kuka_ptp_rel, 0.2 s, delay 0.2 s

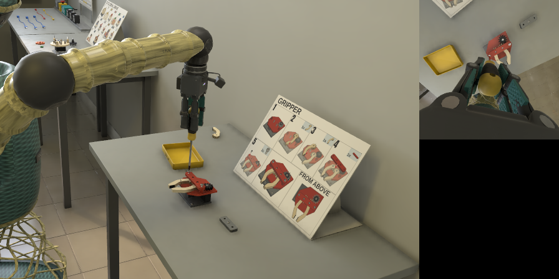R joints 138 37 62 100 -53 -88 -105, 689 -145 240, 0 0 -100, -39 -92 0, 31. Torso joints 404. Base. Camera 626 -1440 769, 8 91 -41, 100 -6 7

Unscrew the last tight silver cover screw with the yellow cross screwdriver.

PTP_REL {A1 3.07, A2 -1.65, A3 -4.64, A4 0.12, A5 2.68, A6 2.66, A7 21.45}
GRIP(1.0)
